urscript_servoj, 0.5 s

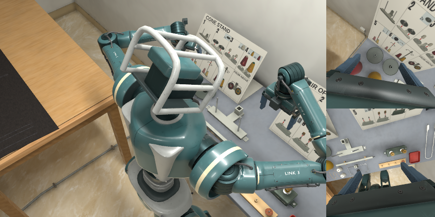R joints 89 40 -62 113 -79 115 -104, 385 -158 358, 0 0 -100, 0 -100 0, 110. L joints 58 79 -56 115 -117 80 60, 468 416 243, 43 18 -88, 42 -91 2, 110. Torso joints 475. Base. Camera -305 -487 1271, 34 53 -78, 79 -61 -6
servoj([1.5501, 0.6989, -1.0823, 1.9790, -1.3858, 2.0094, -1.8229]) # right
rq_move(0) # right
servoj([1.0200, 1.3788, -0.9726, 2.0096, -2.0465, 1.3949, 1.0510]) # left
rq_move(0) # left
set_torso([0.475])
set_base([0.000, 0.000, 0.0000])

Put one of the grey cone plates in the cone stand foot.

servoj([0.9845, 1.1988, -1.0136, 1.8923, -2.2401, 1.5936, 1.5141]) # left
rq_move(113) # left
set_base([0.000, 0.000, -0.0001])
